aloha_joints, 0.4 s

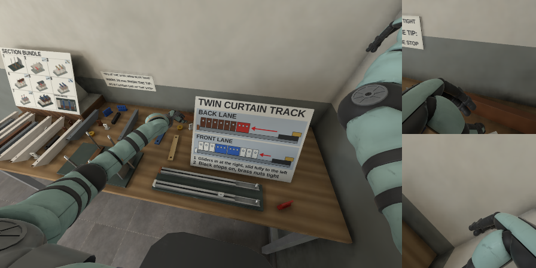R joints 94 12 63 64 97 125 99, 621 -364 441, 0 0 -100, 100 0 0, 81, tips 13 -10 103, 18 89 104, 3 89 105. L joints 36 32 -29 69 32 -37 96, 658 224 71, 44 -60 -67, -81 -59 0, 22, tips 13 -22 104, 17 -56 105, 3 -57 105. Torso joints 336. Base. Head 12 46. Camera 97 16 624, 65 14 -75, 20 -98 -1
[0.631, 0.554, -0.506, 1.199, 0.561, -0.648, 1.670, 0.27, 0.013, -0.022, 0.104, 0.017, -0.056, 0.105, 0.003, -0.057, 0.105, 1.635, 0.202, 1.099, 1.113, 1.701, 2.184, 1.734, 1.00, 0.013, -0.010, 0.103, 0.018, 0.089, 0.104, 0.003, 0.089, 0.105, 0.336, 0.000, 0.000, 0.000, 0.201, 0.800]

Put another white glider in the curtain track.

[0.649, 0.492, -0.502, 1.138, 0.494, -0.629, 1.680, 0.27, 0.013, -0.022, 0.104, 0.017, -0.056, 0.105, 0.003, -0.056, 0.105, 1.635, 0.203, 1.099, 1.110, 1.702, 2.183, 1.736, 1.00, 0.013, -0.010, 0.103, 0.018, 0.089, 0.104, 0.003, 0.089, 0.105, 0.336, 0.000, 0.000, 0.000, 0.204, 0.799]
